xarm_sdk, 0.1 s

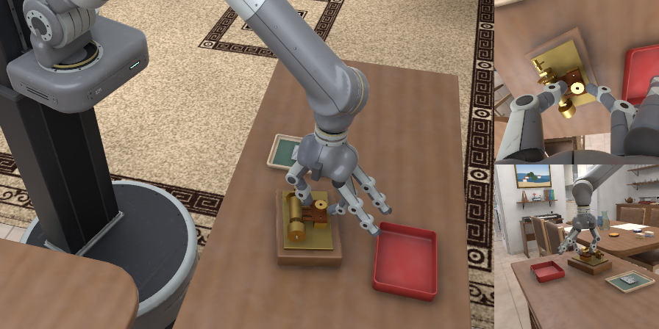R 722 13 95, 0 0 -100, 100 8 0, 34, tips 0 -29 176, 30 125 157, 0 28 179, -30 122 159. Camera 977 -684 898, -38 61 -69, 85 53 0
arm.set_servo_cartesian([721.8, 13.1, 94.8, -179.8, 0.1, 94.7])
arm.set_gripper_position(188)
arm.move_thumb(0.0, -29.4, 176.1)
arm.move_index(30.3, 125.0, 156.6)
arm.move_middle(0.0, 27.5, 178.6)
arm.move_ring(-30.3, 122.2, 159.3)

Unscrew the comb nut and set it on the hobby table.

arm.set_servo_cartesian([721.5, 13.3, 95.0, -179.7, 0.0, 77.7])
arm.set_gripper_position(187)
arm.move_thumb(0.0, -29.7, 176.1)
arm.move_index(30.3, 124.9, 156.9)
arm.move_middle(0.0, 28.1, 178.6)
arm.move_ring(-30.3, 125.2, 156.4)
